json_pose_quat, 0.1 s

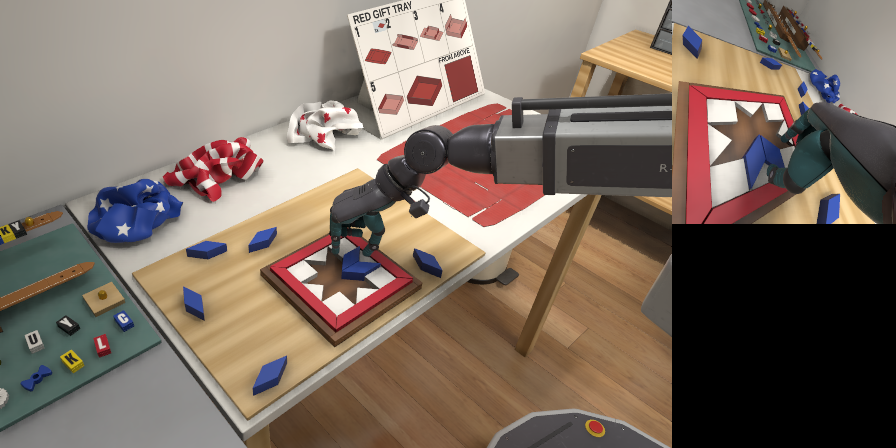R 496 411 855, -2 1 -100, 55 84 -1, 21, tips 15 20 122, 15 75 123, 6 36 87, -9 32 78, -18 32 70. Base. Camera -87 800 1492, 66 -40 -64, -49 -87 4
{"arm": {"position": [0.496, 0.411, 0.855], "rotation": [0.012, -0.285, -0.959, 0.000], "gripper": 0.021, "thumb": [0.015, 0.020, 0.122], "index": [0.015, 0.075, 0.123], "middle": [0.006, 0.036, 0.087], "ring": [-0.009, 0.032, 0.078], "little": [-0.018, 0.032, 0.070]}, "base": [0.000, 0.000, 0.000]}

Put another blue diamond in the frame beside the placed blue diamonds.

{"arm": {"position": [0.511, 0.398, 0.864], "rotation": [0.007, -0.242, -0.970, 0.003], "gripper": 0.020, "thumb": [0.015, 0.021, 0.122], "index": [0.015, 0.074, 0.123], "middle": [0.006, 0.037, 0.087], "ring": [-0.009, 0.031, 0.078]}}
